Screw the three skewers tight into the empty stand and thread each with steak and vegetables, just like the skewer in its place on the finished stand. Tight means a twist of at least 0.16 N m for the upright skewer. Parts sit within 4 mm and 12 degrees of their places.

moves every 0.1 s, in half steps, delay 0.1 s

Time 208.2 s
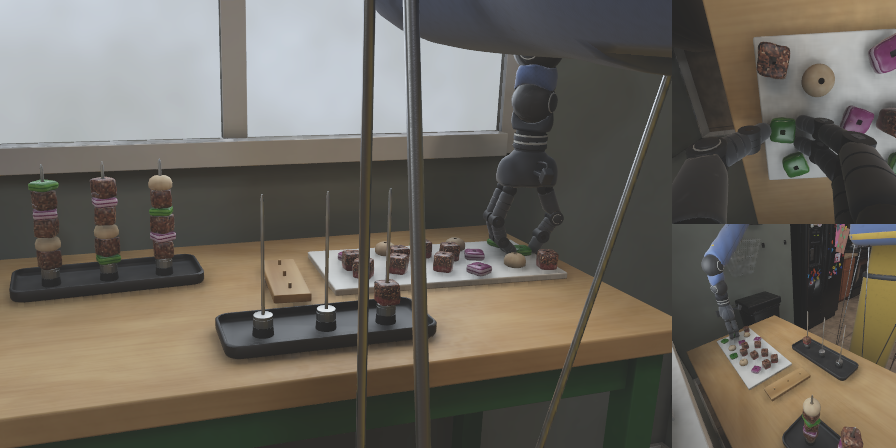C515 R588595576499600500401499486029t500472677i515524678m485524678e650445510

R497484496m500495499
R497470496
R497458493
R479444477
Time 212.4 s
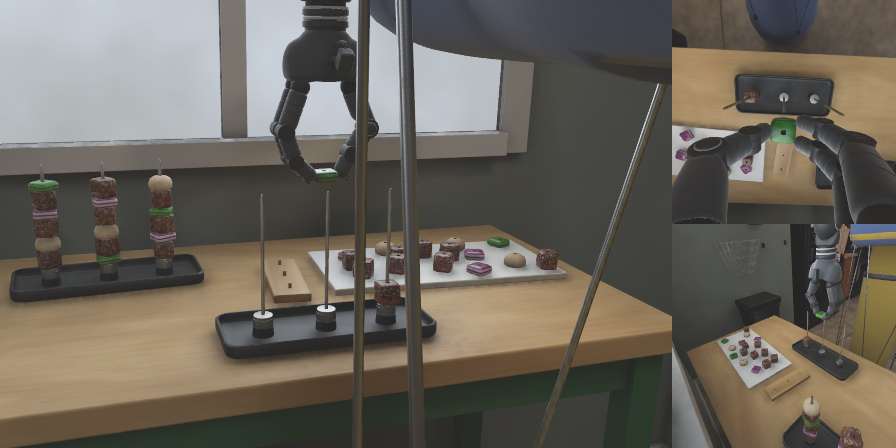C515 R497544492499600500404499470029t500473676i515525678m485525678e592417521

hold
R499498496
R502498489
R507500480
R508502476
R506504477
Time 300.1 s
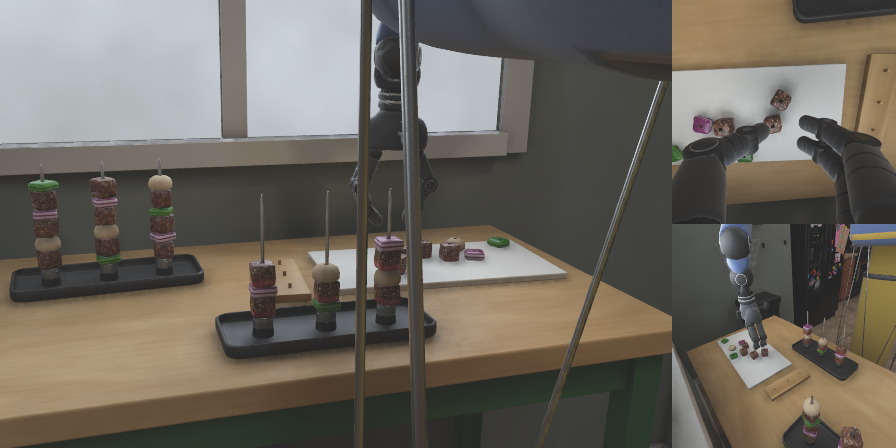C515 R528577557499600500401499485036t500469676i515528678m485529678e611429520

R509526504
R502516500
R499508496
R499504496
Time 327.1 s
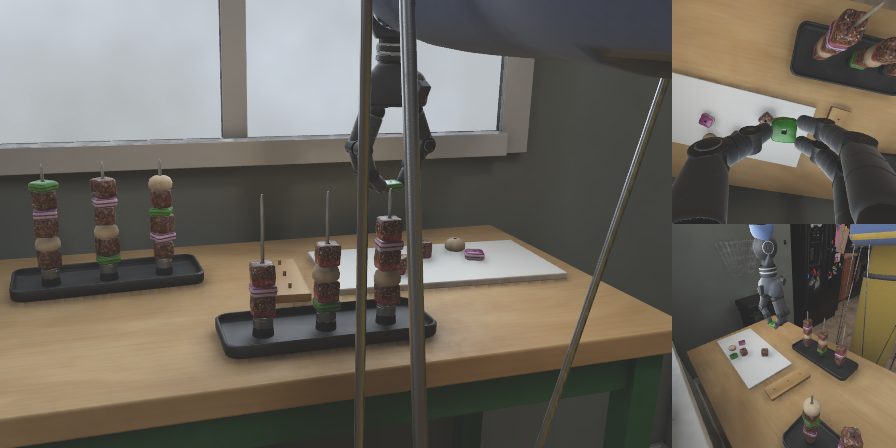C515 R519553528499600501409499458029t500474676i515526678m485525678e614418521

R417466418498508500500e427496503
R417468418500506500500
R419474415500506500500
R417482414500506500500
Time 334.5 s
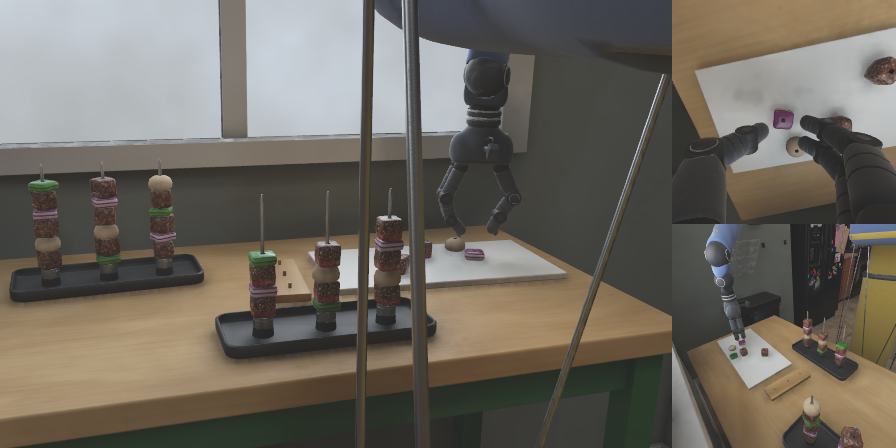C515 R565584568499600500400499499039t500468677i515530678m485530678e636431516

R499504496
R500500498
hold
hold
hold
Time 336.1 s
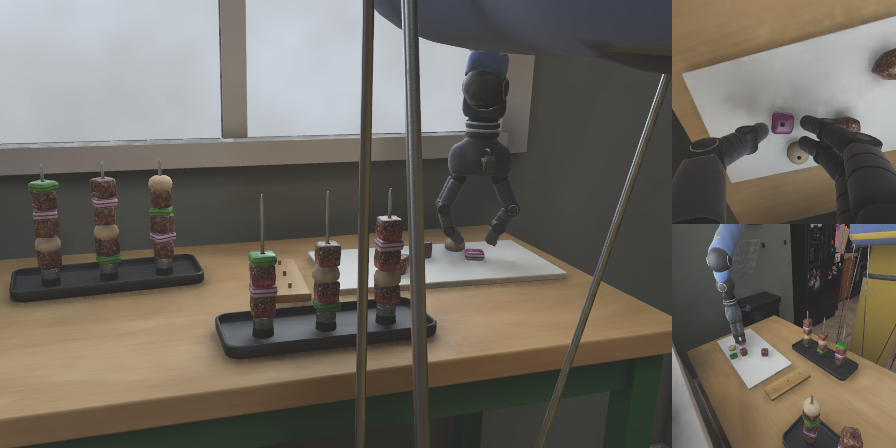C515 R565591568499600500400499505039t500468677i515530678m485530678e633436516

R502514498502500500500
R501508496
R501504496t500505500i500496500m500496500
R501502496t500506500i500495500m500495500
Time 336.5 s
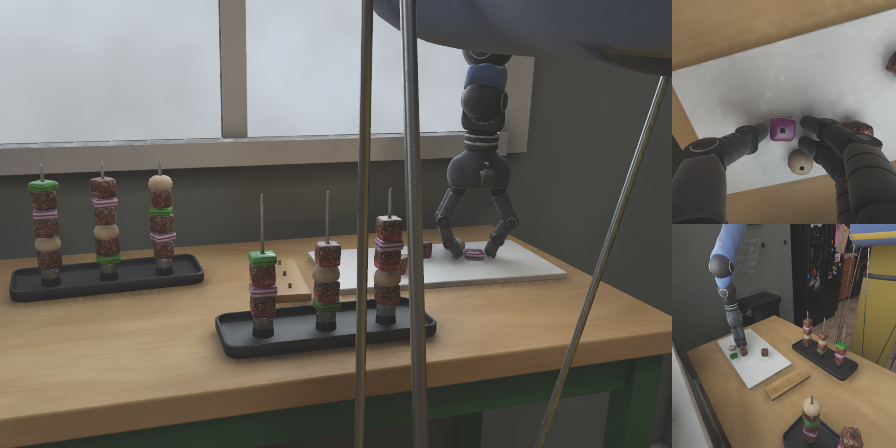C515 R565595568499600501400499505039t500469677i515530678m485530678e633438516

Ri500495500m500495500
Rt500506500i500495500m500495500
R497502496t500501500i500499500m500499500
Rt500504498i500498499m500498499
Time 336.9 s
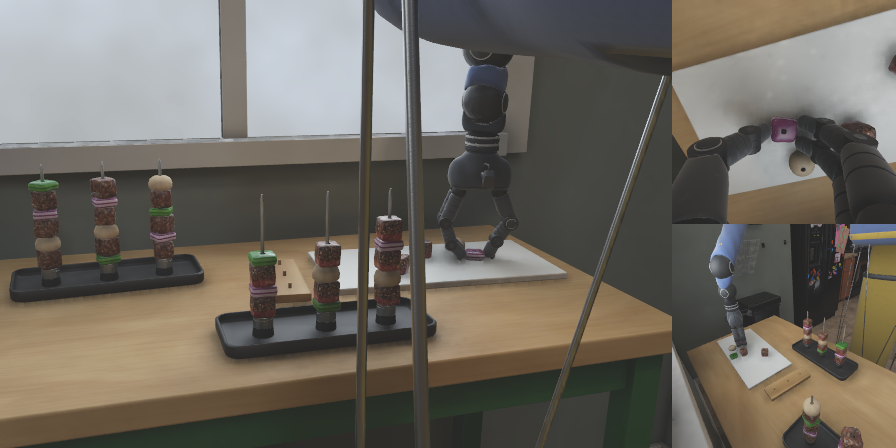C515 R565595568500600501400499505031t500472677i515526678m485526679e633438516

Rt500507497i500496498m500496498
Rt500510497i500494498m500494498
R499498496
R499496496t500508498
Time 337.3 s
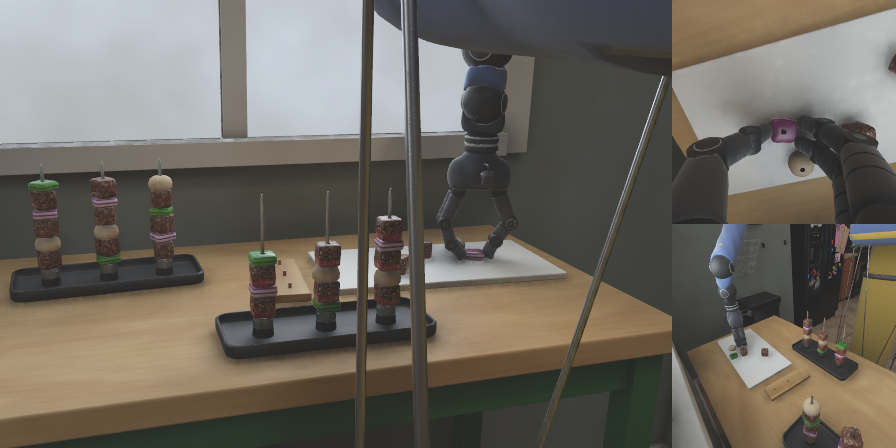C515 R565595568499600501400499505029t500473676i515525678m485525678e633438516

R499492496
R499484496
R500472498
R497462494
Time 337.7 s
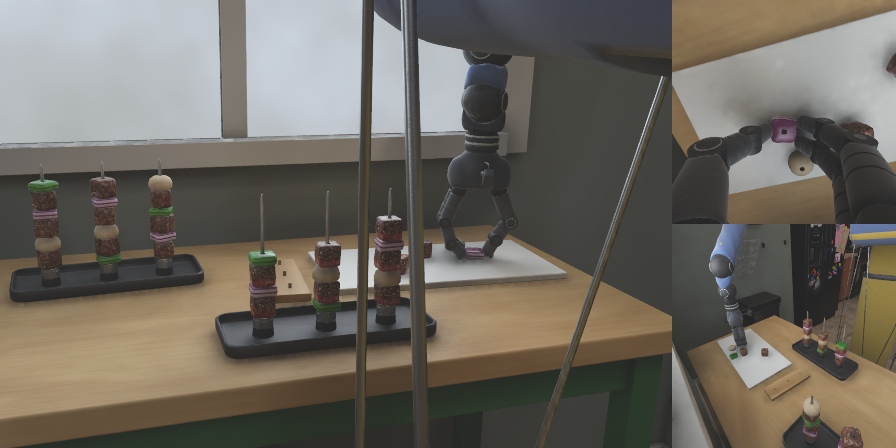C515 R565593568499600501400499505029t500474676i515526678m485525678e634436516

R482446481500498500500
R465434464500496500500e501462504
R447434443500492500500
R436440429500490498500
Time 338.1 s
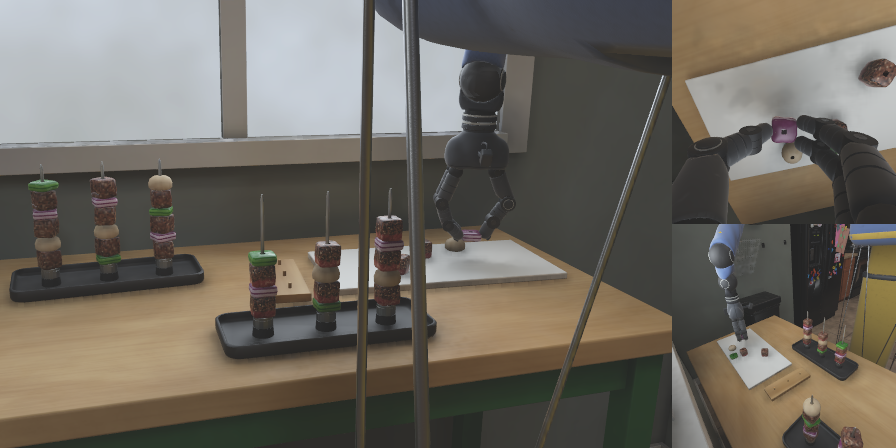C515 R560581563499600501400499502029t500474676i515526678m485525678e636428517

R433444423498490498500
R433444427498490500500e471474509
R431444425498490500500
R429444424498490498500
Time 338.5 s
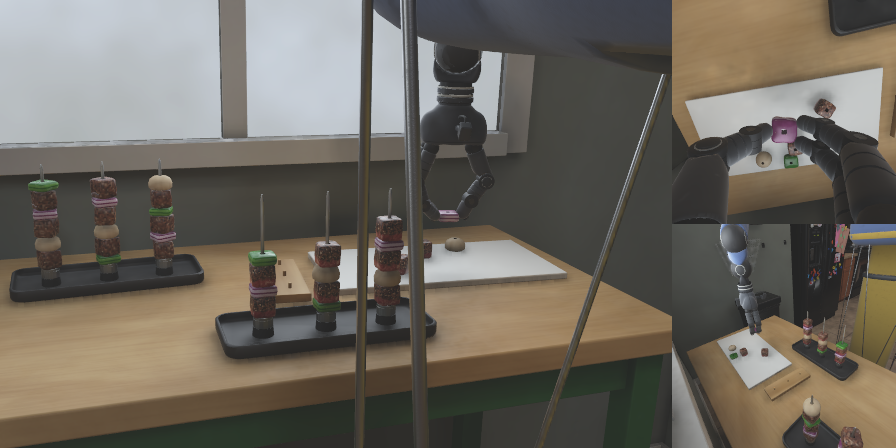C515 R545569547499600501400499494029t500474676i515526678m485525678e632422518

R428444422498490498500
R428444420500490500500e455476508
R430446420500490500500e451474509
R430446421498490500500e447478510
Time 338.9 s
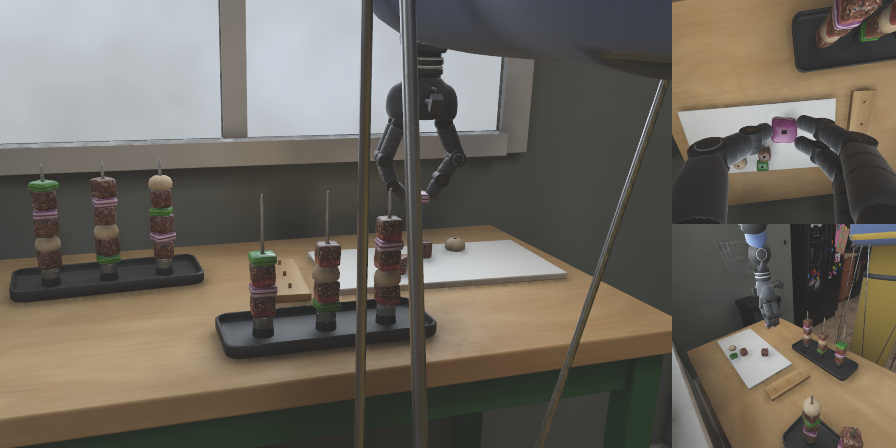C515 R530558530499600501401499487029t500474676i515526678m485525678e622416520

R432450421498490498500e449482508
R430452420498490500500e440484505
R430464418498490500500e434490504
R428474418500488500500e427498501
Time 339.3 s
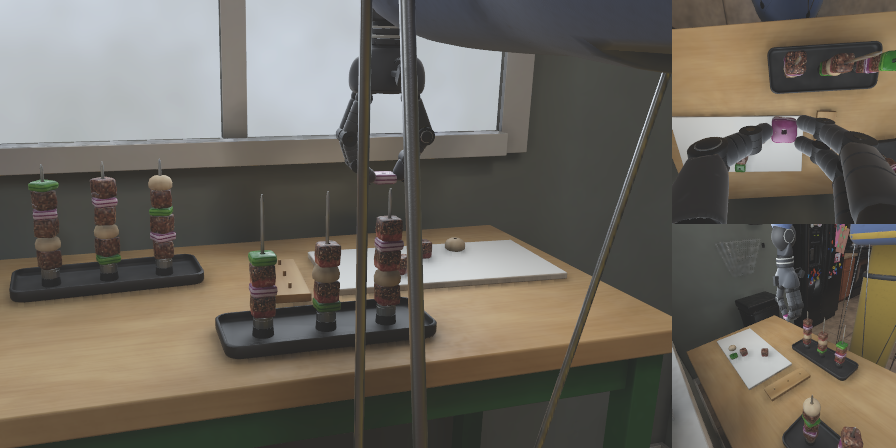C515 R515547513499600501402499480029t500474676i515526678m485525678e609412521

R433484423500490498500e427502501
R443488433498492498500e437500500
R454490452498494500500e453502499
R471498463500496500500
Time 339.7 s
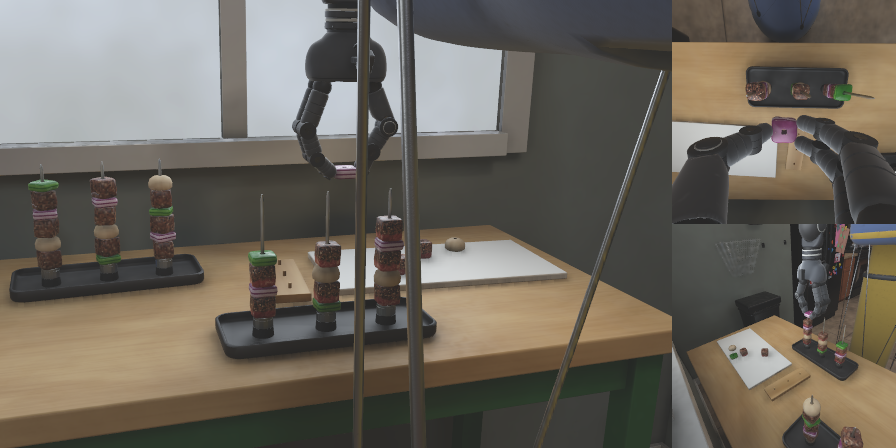C515 R501544498500600500404500472029t500474676i515526678m485525678e595412521

R481494475500496502500
R488496482
R493498487
R494498491
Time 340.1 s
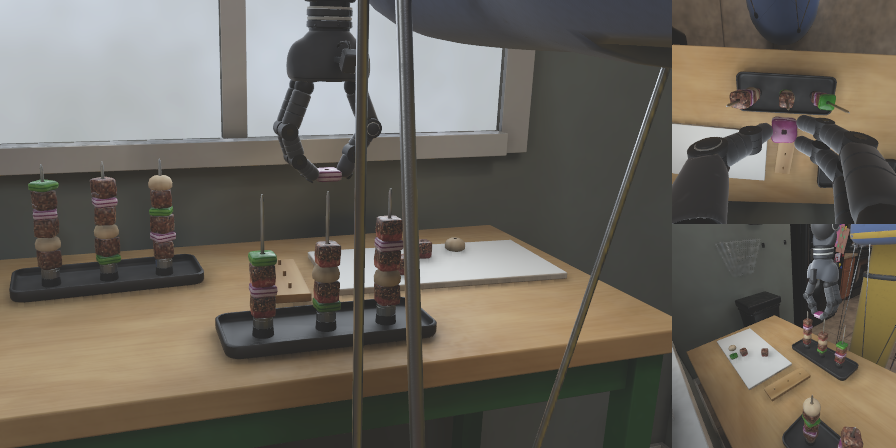C515 R498544493499600500404499470029t500474676i515526678m485525678e592412521

R495498493
hold
hold
hold
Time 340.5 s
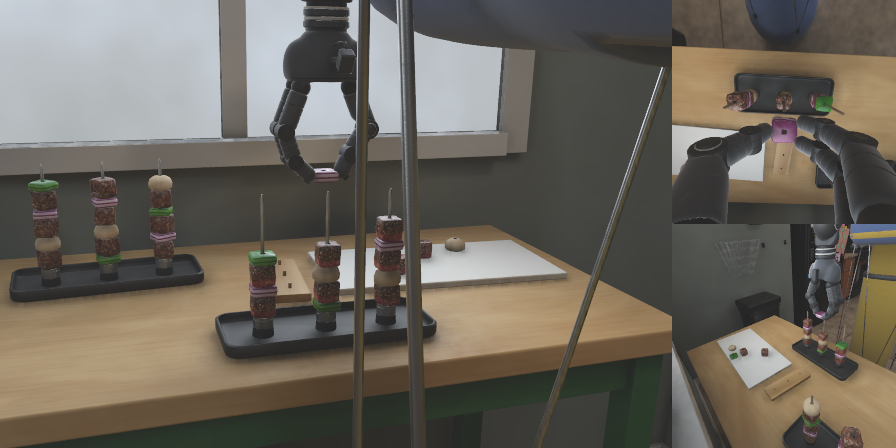C515 R497544492499600500404499470029t500474676i515526678m485525678e591413521

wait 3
R499498496
hold
R499498496
hold
hold
R502498487
R504500479
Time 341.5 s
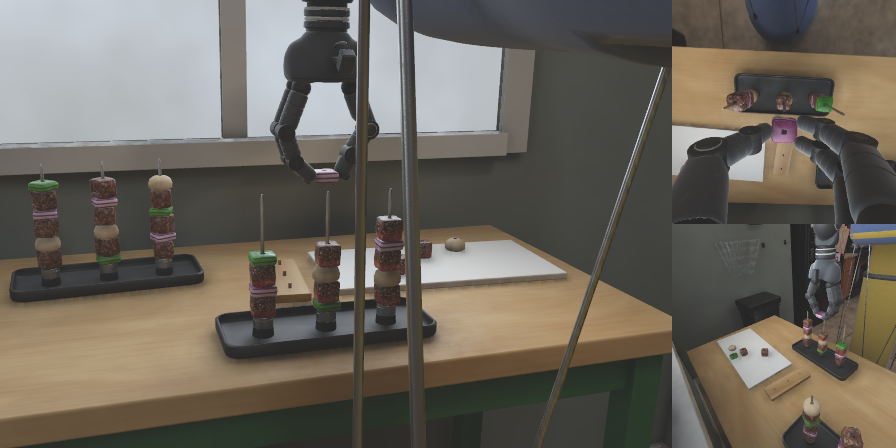C515 R497544492499600500404499470029t500474676i515526678m485525678e591413521

R506502477
R506504478
R503506485
R500508492
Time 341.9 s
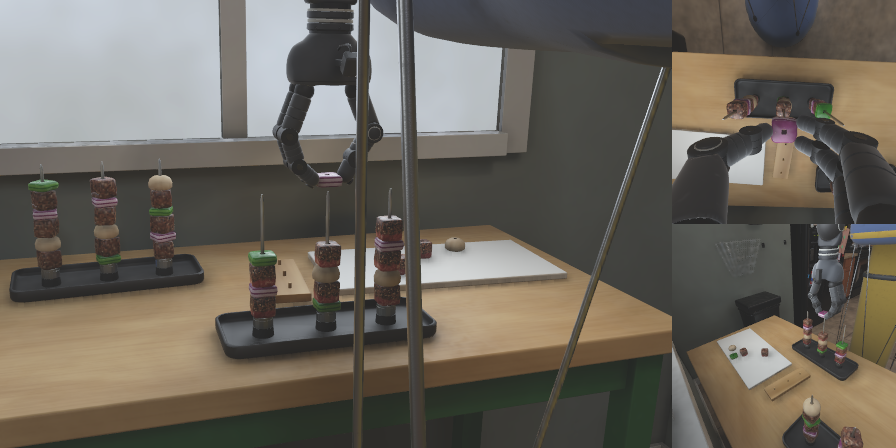C515 R499545488499600500404499470029t500474676i515526678m485525678e591414521

R501510494
R499512496
R500516498e494510499
R499522496
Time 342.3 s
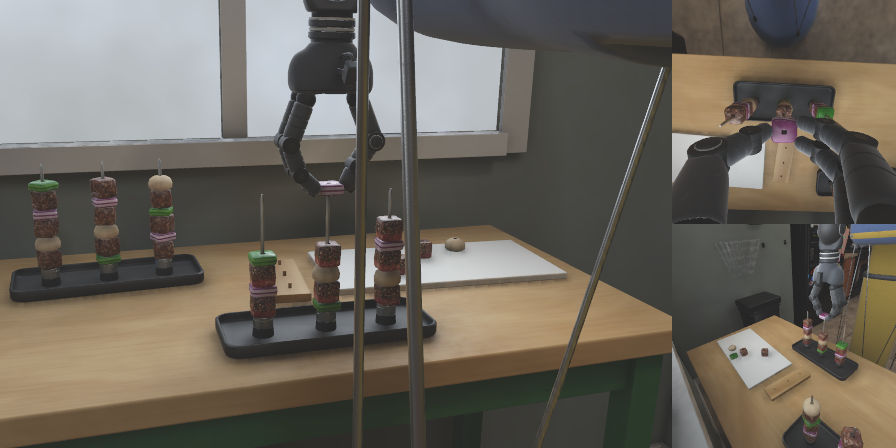C515 R499548487499600500404499470029t500474676i515526678m485525678e590416521

R497538496
R498552498
R500556498
R502548498t500505499i500495499m500496499e493530497
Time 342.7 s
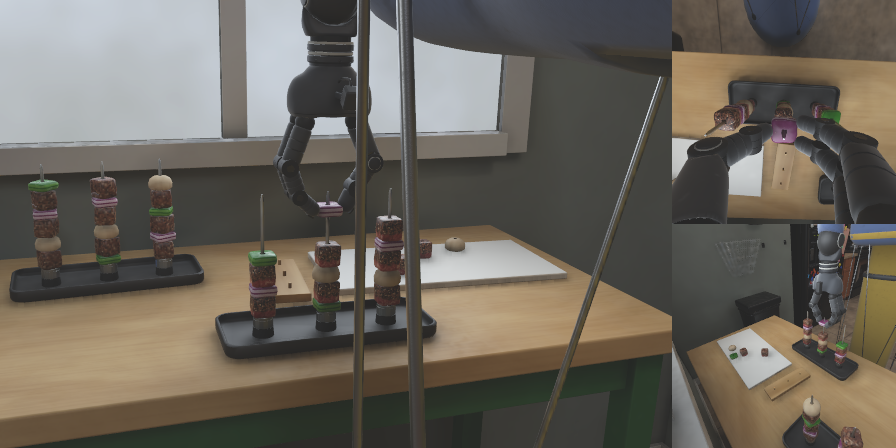C515 R499558487499600500405499470029t500474676i515526678m485525678e589424520

R499532496t500502500i500498500m500498500e498520498
R497516496t500499500i500501500m500501500
R499506496t500498500i500502500m500502500
Rt500497500i500504500m500504500
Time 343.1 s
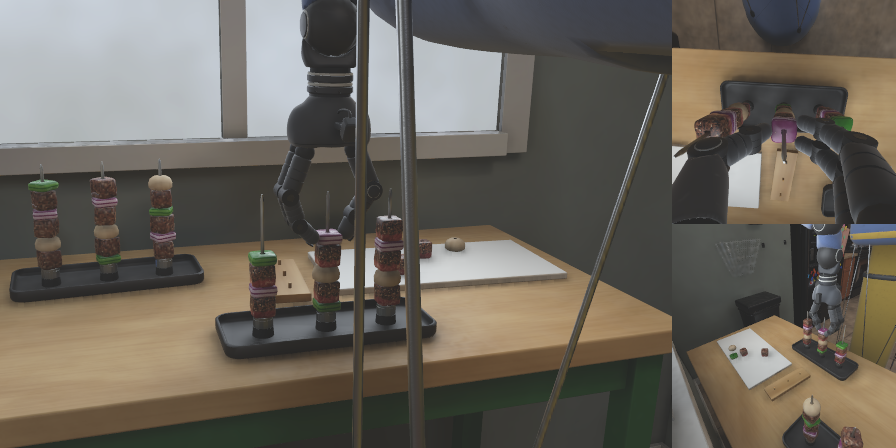C515 R499565487499600500404499470031t500472677i515526678m485526678e588427520

Rt500496500i500505500m500505500
Rt500496500
hold
R498496500t500498500
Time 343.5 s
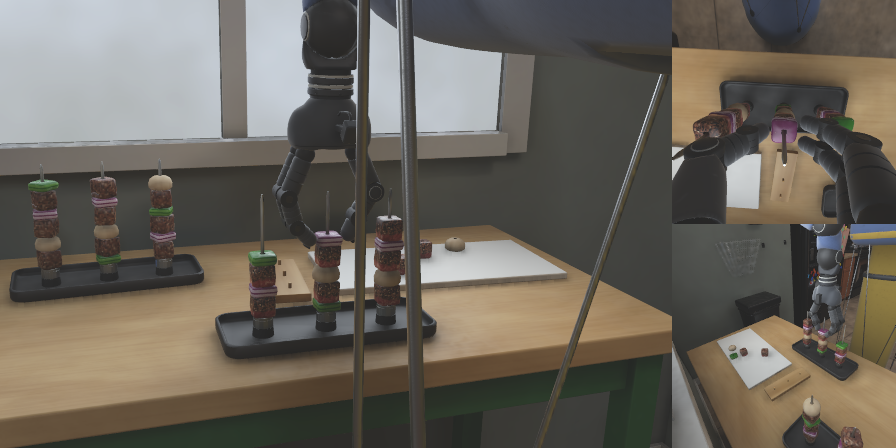C515 R499565487499600500404499470040t500468677i515531678m485531678e588427520

R494490513
R491480528
R493470550
R503462571t500501500i500499500m500499500
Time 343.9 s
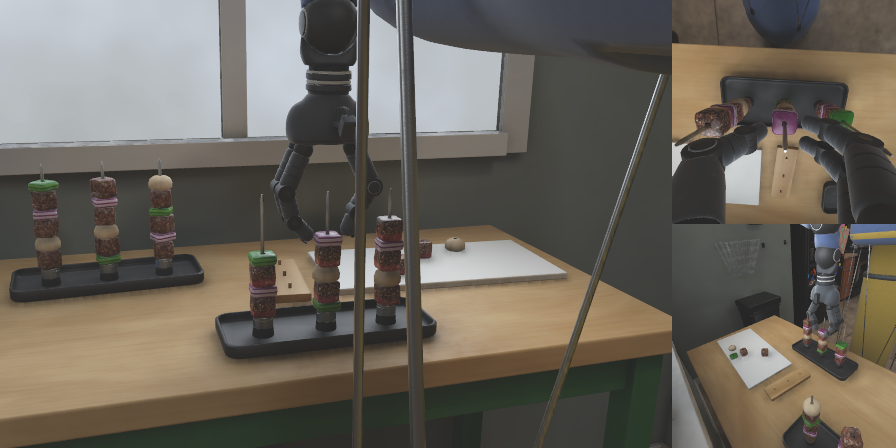C515 R498562492499600500404499470042t500467677i515532678m485532678e590424520

R526460585e546462506
R547466589
R558478595500502500500
R562494594t500502500i500499500m500499500
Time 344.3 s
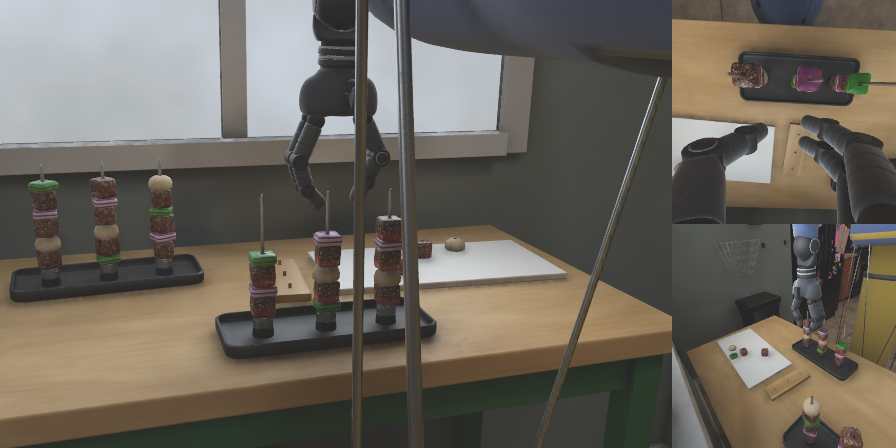C515 R505555511499600500404499471041t500467677i515531678m485531678e602417521

R558514595502502500500t500501500e551498499
R556530591t500501500
R555536589502502498500
R557538587
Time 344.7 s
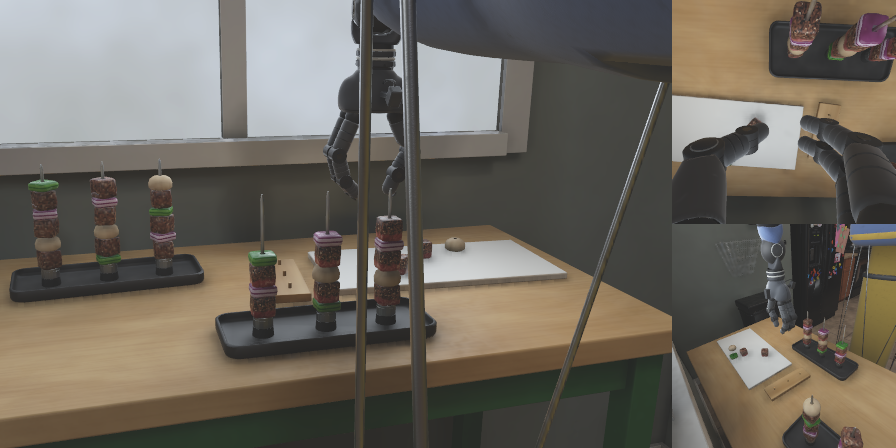C515 R518560533499600500404499472039t500469677i515530678m485530678e612419521

R557538589502502500500e524522498
R557538587t500501500e518520497
R555534587i500499500m500499500e512524498
R555534585502502502500e510526498
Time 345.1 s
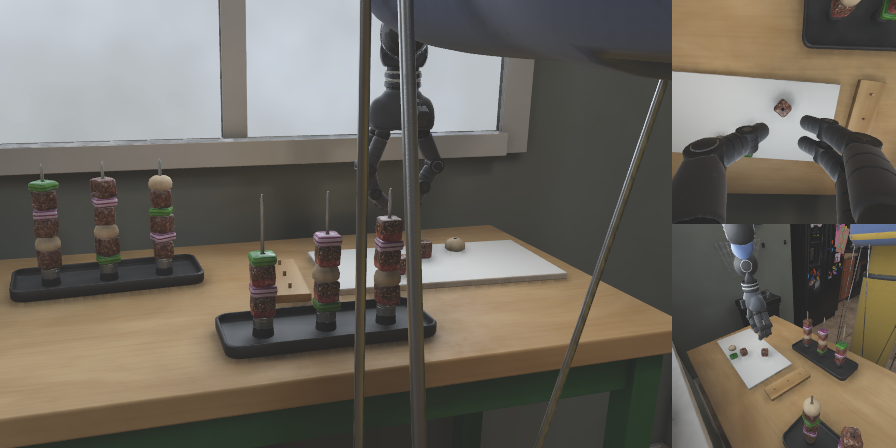C515 R531569553499600499404499473038t500469677i515530678m485530678e616423520

R550538572e502530500
R539536558
R524536532
R509532515
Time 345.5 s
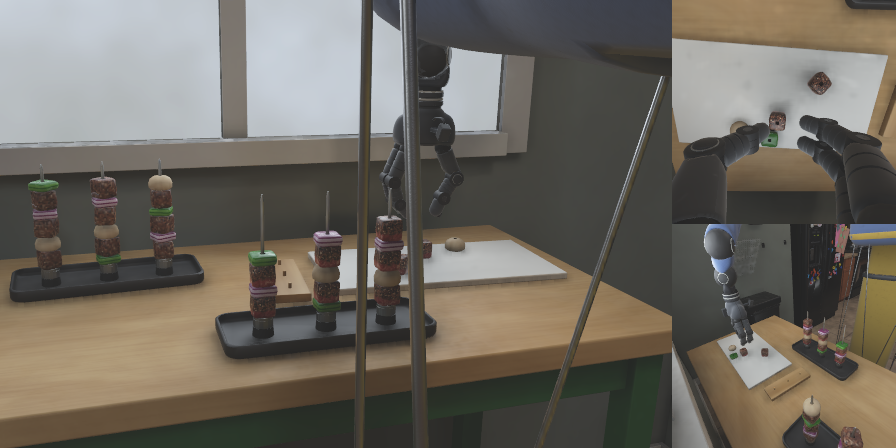C515 R541578568499600499404499474037t500470677i515529678m485529678e617428520

R502524502
R499514496
R497506496
R498502498
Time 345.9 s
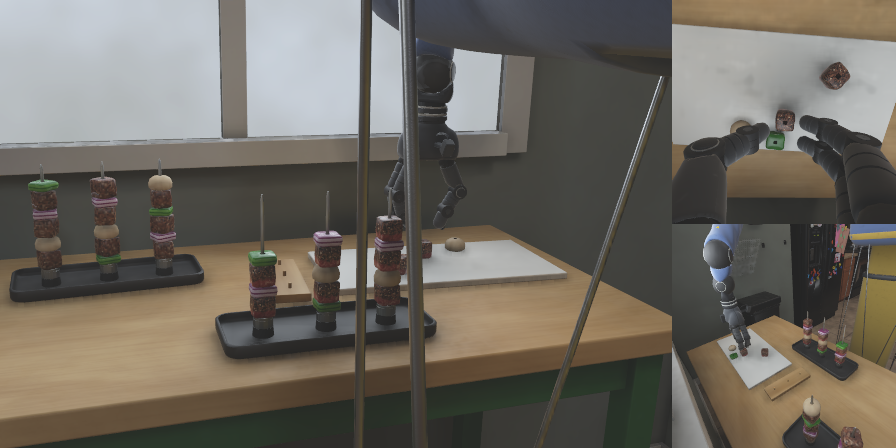C515 R542583569499600500404499474037t500470677i515529678m485529678e616431520

hold
R497498496
hold
hold
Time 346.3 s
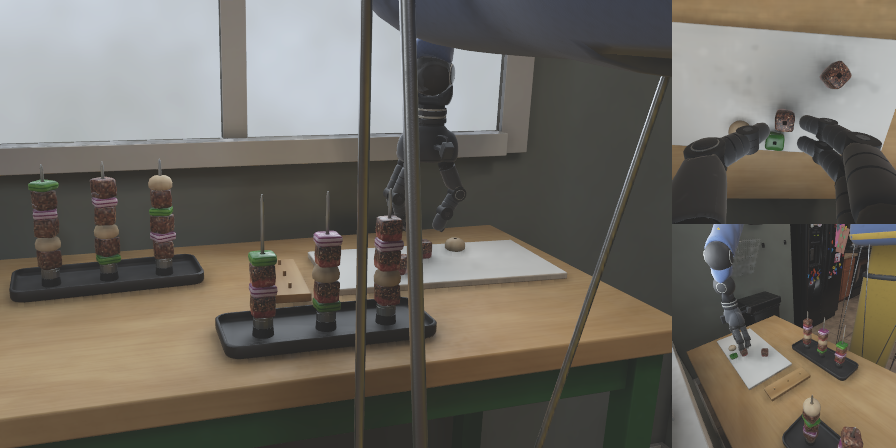C515 R541583569499600500404499474037t500470677i515529678m485529678e616432520

hold
R500498498
R499508496500504500500
R499520494500506500500
R499528494
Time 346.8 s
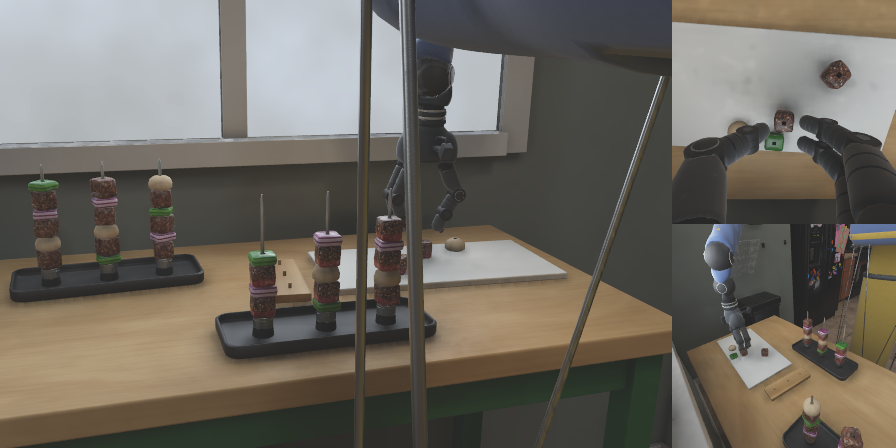C515 R541585569499600500403499475037t500470677i515529678m485529678e615434520

R499530496
R499524496
R499516496
R499506496
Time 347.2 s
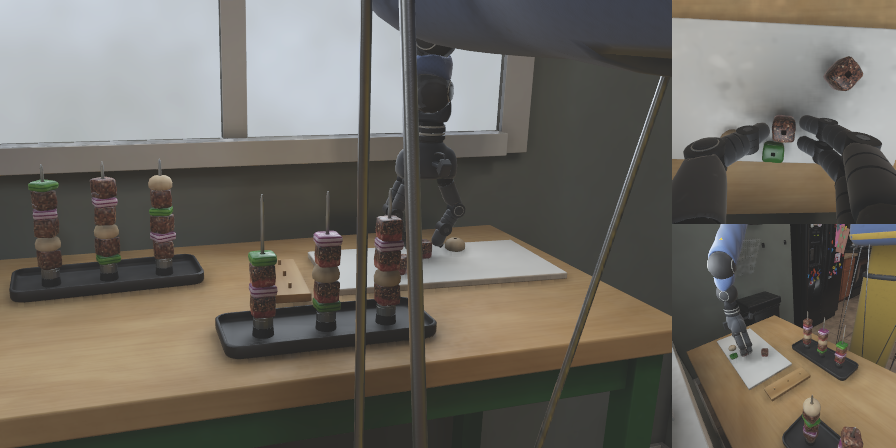C515 R541592569499600500403499476037t500470677i515529678m485529678e613438519

R499504496t500505500i500496500m500496500
R500502498i500495500m500495500e484506501
R500502498t500505500m500495500
Rt500505500i500495500m500495500
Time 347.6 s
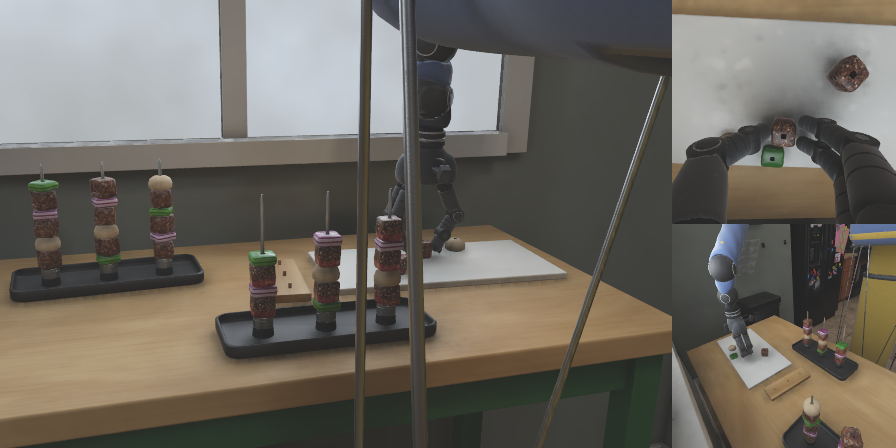C515 R541593569499600500403499476030t500474677i515526678m485526678e612438519

Rt500501500i500495500m500499500
Rt500503499i500498500m500498500
Rt500506498i500497499m500496499
Rt500509497i500495498m500494498
R497494496
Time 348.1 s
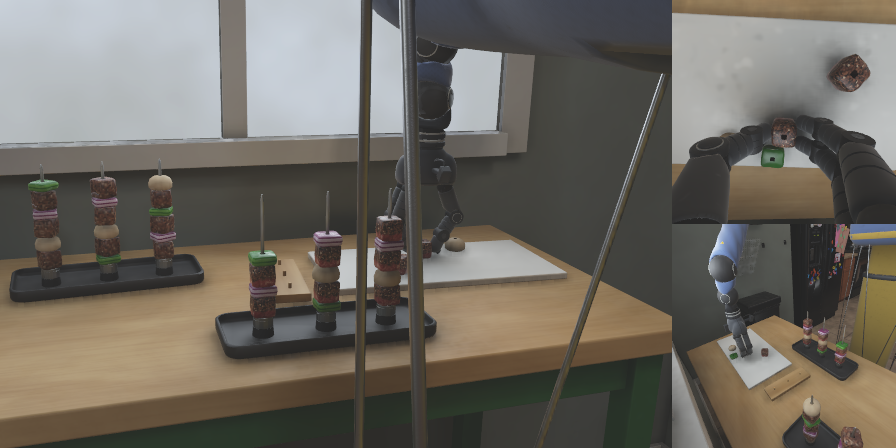C515 R541593569499600500403499476027t500475677i515524678m485525678e612438519

R497488496t500509497i500494498m500493498
R500476498
R497462494
R484446479
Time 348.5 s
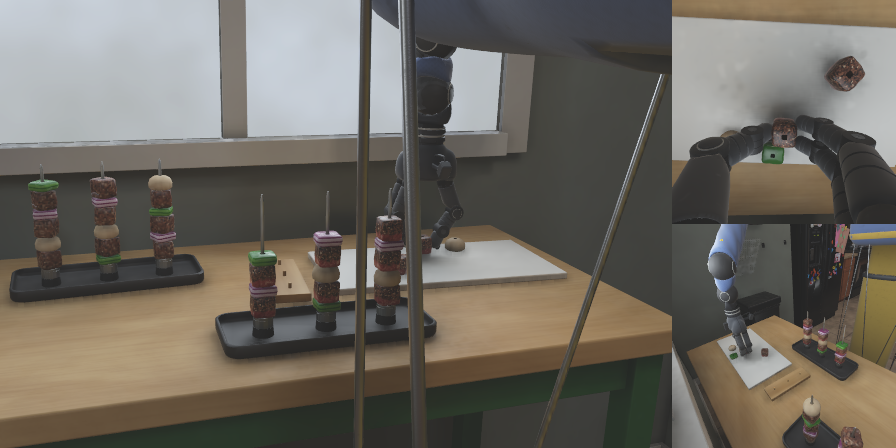C515 R541589569499600501403499476026t500475677i515524678m485524678e614435519

R470438457
R454442437500498498500e491470504
R440450420e480476504
R432456411e476480502
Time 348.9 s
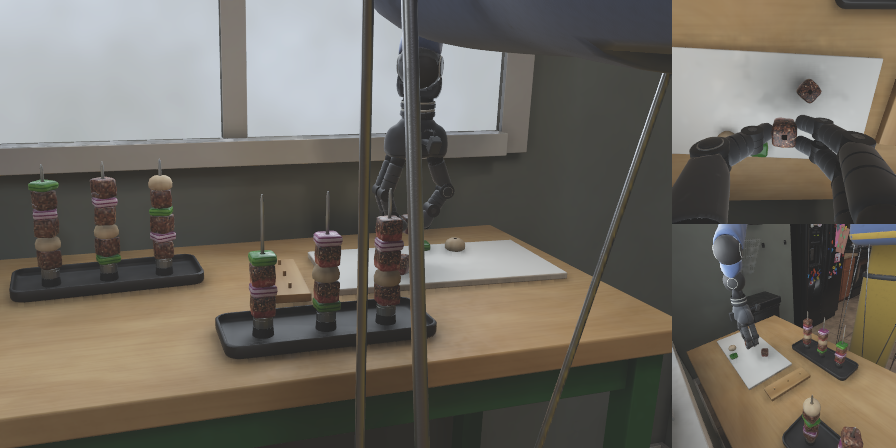C515 R532577556499600501403499475026t500475677i515524678m485524678e614428520

R432456409e468488504
R432456409498498500500e464486503
R430456411498496500500
R429454416
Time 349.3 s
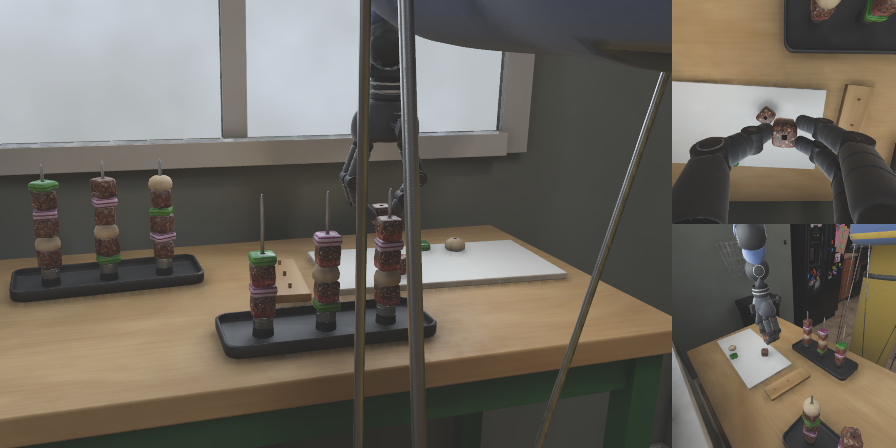C515 R517568537499600501403499474026t500475677i515524678m485524678e608423521

R427456414
R429454414500498498500e445488500
R432456411e441482499
R433458413498498500500e440484497
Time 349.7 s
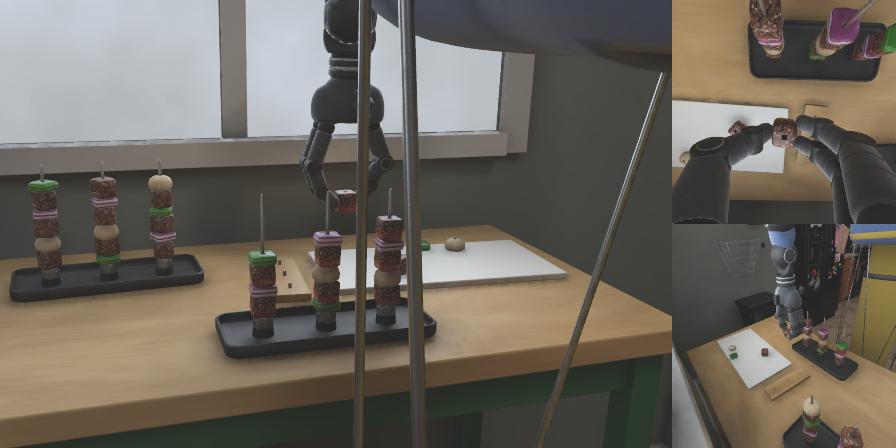C515 R501559518499600501404500473026t500475677i515524678m485524678e596420521

R433456415498498500500
R430458411
R430460411500498500500
R436462420e431486491
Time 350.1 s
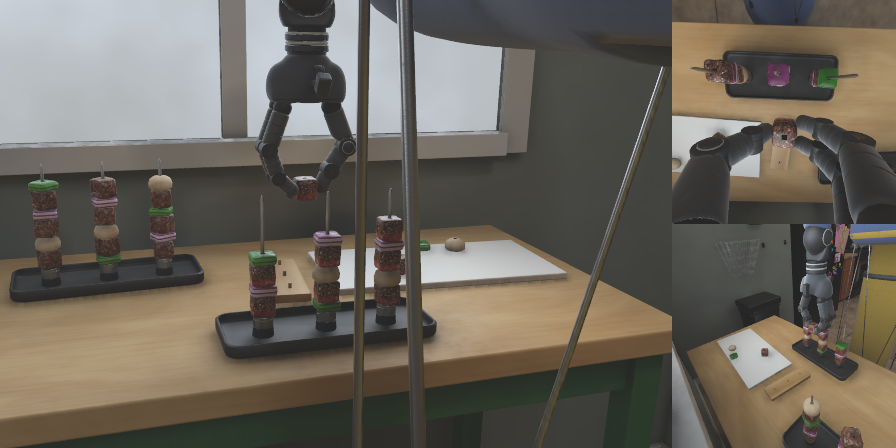C515 R486550500499600501404499471026t500475677i515524678m485524678e582418520

R446466431
R460470449500498498500
R473476462
R485488474
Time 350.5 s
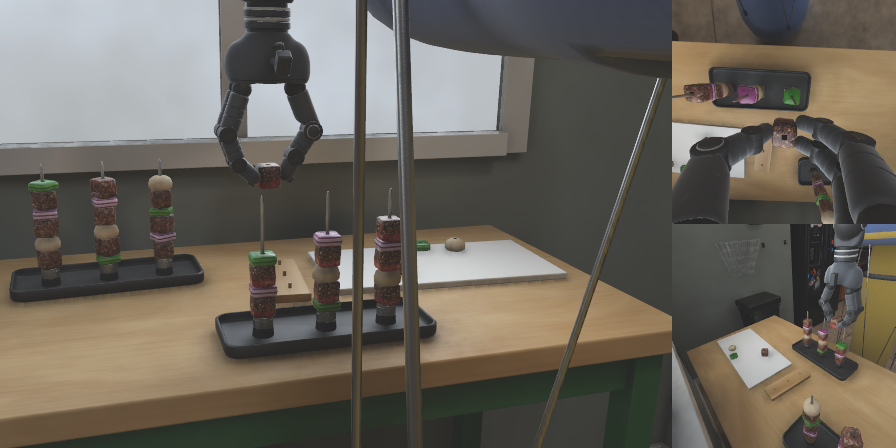C515 R477544488500600501404500470026t500475677i515524678m485524678e571414517

R491492483498500500500
R492494489
R494494491
hold
